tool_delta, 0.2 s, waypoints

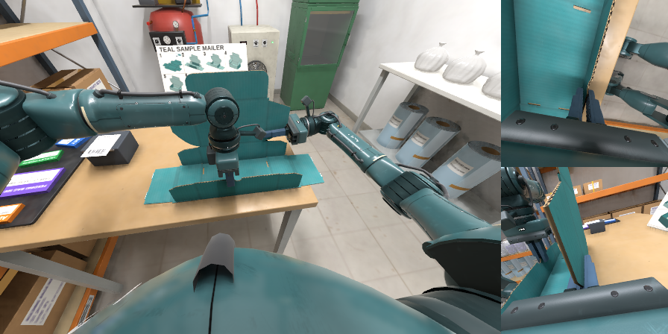R 51 323 466, -99 9 -14, -14 0 99, 2. L -56 361 296, 0 100 -4, 15 -4 -99, 8. Base. Camera 434, 0 72 69, 100 0 0

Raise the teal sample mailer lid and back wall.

R497500501500501500498 L499488500489500500526 B500500500
